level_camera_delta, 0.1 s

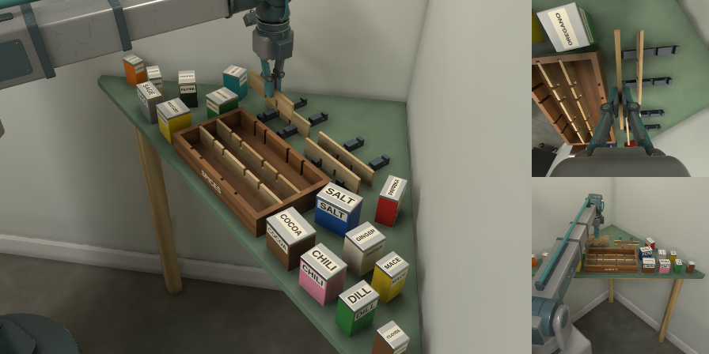R 16 598 961, 0 100 0, 84 0 54, 5. Camera 711, 0 66 75, 100 0 0

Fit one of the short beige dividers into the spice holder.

R488490490500522500495
